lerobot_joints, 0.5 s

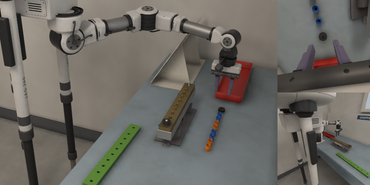R joints -57 95 96 71 84 86 -102, 825 230 110, 1 1 -100, -100 3 0, 44. Torso joints 668. Base. Camera 919 -1130 797, -28 83 -47, 94 34 3
{"j1.pos": -56.7, "j2.pos": 95.0, "j3.pos": 96.2, "j4.pos": 71.2, "j5.pos": 83.7, "j6.pos": 85.6, "j7.pos": -102.2, "grip.pos": 40, "t1.pos": 668.2, "forward.pos": 0.0, "left.pos": 0.0, "turn_left.pos": 0.0}

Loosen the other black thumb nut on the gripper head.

{"j1.pos": -58.9, "j2.pos": 98.1, "j3.pos": 91.9, "j4.pos": 84.4, "j5.pos": 82.5, "j6.pos": 88.9, "j7.pos": -59.9, "grip.pos": 40, "t1.pos": 668.2, "forward.pos": -0.1, "left.pos": 0.1, "turn_left.pos": 0.0}
